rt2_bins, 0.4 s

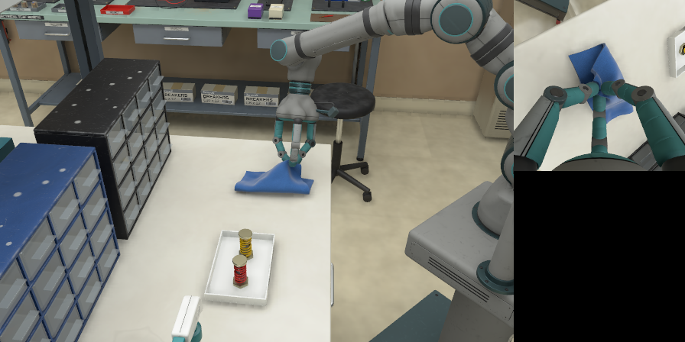R 517 248 71, -28 34 -90, 21 93 29, 5, tips 0 -11 178, 12 7 178, -10 6 178. Camera -307 1006 818, 65 -50 -57, -61 -79 -1

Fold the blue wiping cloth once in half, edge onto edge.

0 131 127 131 140 136 124 255 128 128 128 128 128 128 128 128 128
